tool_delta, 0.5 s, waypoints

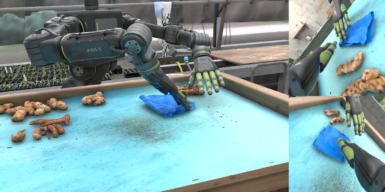R 18 268 680, -22 98 -2, 84 20 50, 29, tips 56 104 74, 27 141 99, 5 154 101, -17 142 101, -40 123 85. L 189 274 821, 8 97 -23, 12 22 97, 30, tips 55 -104 75, 27 -143 97, 4 -153 102, -18 -145 98, -40 -123 85. Camera 1181, -1 31 95, 100 5 0

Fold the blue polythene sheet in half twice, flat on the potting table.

R508486468499500500499t500500500i500500500m500500500r500503497l500500500 L500500500500500500499i499501501m500501500r500500500l500501501
